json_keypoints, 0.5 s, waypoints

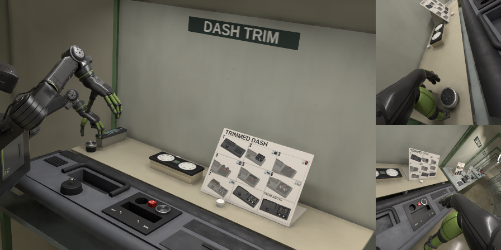R 419 71 385, 0 0 -100, 100 0 0, 96, tips 15 -12 123, 21 106 124, 4 106 125, -13 107 122, -28 104 102. L 187 617 68, 1 0 -100, -100 0 -1, 75, tips 15 -2 125, 23 -91 126, 6 -92 125, -10 -40 66, -21 -39 60. Base. Camera 879 -1397 887, -9 94 -33, 99 13 8
{"right": {"points": [419.5, 71.3, 504.7, 361.4, 71.0, 384.7, 477.4, 71.1, 384.7], "thumb": [15.0, -12.0, 123.1], "index": [21.1, 105.7, 124.2], "middle": [3.9, 106.2, 125.3], "ring": [-12.5, 106.7, 121.6], "little": [-28.2, 104.4, 102.2]}, "left": {"points": [185.8, 617.7, 188.1, 139.4, 617.3, 67.7, 234.4, 617.6, 68.5], "thumb": [14.8, -1.9, 124.6], "index": [23.3, -91.4, 125.8], "middle": [5.9, -92.3, 125.4], "ring": [-10.2, -40.4, 66.2], "little": [-21.1, -39.2, 59.5]}, "base": [0.0, 0.0, 0.000]}

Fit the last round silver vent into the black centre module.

{"right": {"points": [419.7, 71.0, 504.7, 361.6, 70.9, 384.7, 477.6, 70.9, 384.7]}, "left": {"points": [186.8, 615.2, 146.5, 139.5, 615.6, 26.3, 234.7, 615.8, 26.6], "thumb": [15.0, -2.5, 124.7], "index": [23.3, -91.5, 125.8], "middle": [5.9, -92.5, 125.4], "little": [-20.7, -39.3, 59.7]}}
